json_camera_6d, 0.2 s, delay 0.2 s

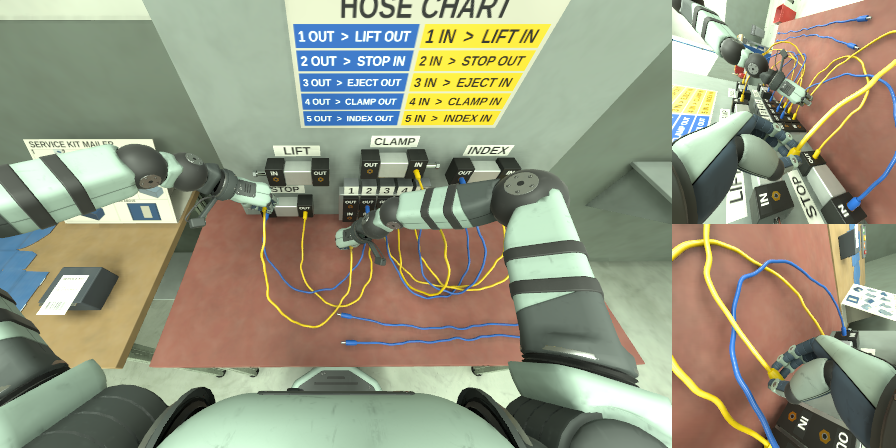R 47 66 763, 24 24 94, -97 11 22, 8, tips 11 29 104, 20 49 105, 4 49 105, -8 37 47. L -179 -40 611, -1 24 97, -100 0 -1, 7, tips 12 -27 104, 20 -46 105, 3 -46 104, -8 -36 47. Base. Head 0 54. Camera 1548, 0 -58 -81
{"right": {"position": [0.047, 0.066, 0.763], "rotation": [0.047, 0.965, -0.257, -0.969, 0.107, 0.224], "gripper": 0.008, "thumb": [0.011, 0.029, 0.104], "index": [0.020, 0.049, 0.105], "middle": [0.004, 0.049, 0.105], "ring": [-0.008, 0.037, 0.047]}, "left": {"position": [-0.179, -0.040, 0.611], "rotation": [0.001, 0.971, -0.240, -1.000, -0.001, -0.009], "gripper": 0.007, "thumb": [0.012, -0.027, 0.104], "index": [0.020, -0.046, 0.105], "middle": [0.003, -0.046, 0.104], "ring": [-0.008, -0.036, 0.047]}, "base": [0.000, 0.000, 0.000], "head": [0.002, 0.947]}

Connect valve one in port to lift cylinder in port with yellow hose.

{"right": {"position": [0.045, 0.039, 0.806], "rotation": [0.058, 0.921, -0.386, -0.970, 0.143, 0.195], "gripper": 0.000, "thumb": [0.014, 0.049, 0.096], "index": [0.018, 0.040, 0.101], "middle": [0.004, 0.040, 0.100], "ring": [-0.008, 0.037, 0.047]}, "left": {"position": [-0.177, -0.067, 0.651], "rotation": [-0.006, 0.929, -0.369, -1.000, -0.006, 0.002], "gripper": 0.000, "thumb": [0.015, -0.048, 0.095], "index": [0.017, -0.034, 0.100], "middle": [0.004, -0.037, 0.100], "ring": [-0.008, -0.036, 0.047]}, "base": [0.000, 0.000, 0.000], "head": [0.002, 0.947]}
